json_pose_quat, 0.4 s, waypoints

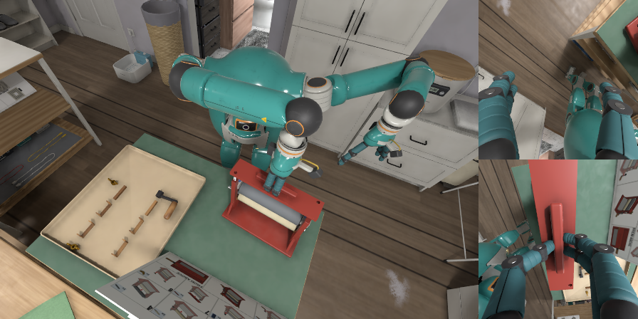R 457 140 263, 2 -1 -100, 94 -34 2, 10, tips 0 -13 144, 12 14 146, -12 14 145. L 240 420 182, 0 0 -100, 42 -91 0, 126, tips 0 75 145, 12 -74 147, -12 -74 147. Base. Camera 777 82 782, -58 -9 -81, -21 98 5
{"right": {"position": [0.457, 0.140, 0.263], "rotation": [0.010, 0.817, 0.576, 0.006], "gripper": 0.010, "thumb": [0.000, -0.013, 0.144], "index": [0.012, 0.014, 0.146], "middle": [-0.012, 0.014, 0.145]}, "left": {"position": [0.240, 0.420, 0.182], "rotation": [0.001, 0.976, 0.217, 0.000], "gripper": 0.126, "thumb": [0.000, 0.075, 0.145], "index": [0.012, -0.074, 0.147], "middle": [-0.012, -0.074, 0.147]}, "base": [0.000, 0.000, 0.000]}

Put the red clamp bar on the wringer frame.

{"right": {"position": [0.457, 0.141, 0.260], "rotation": [0.014, 0.819, 0.573, 0.007], "gripper": 0.000, "thumb": [0.000, 0.008, 0.133], "index": [0.012, -0.005, 0.137], "middle": [-0.012, -0.003, 0.138]}}
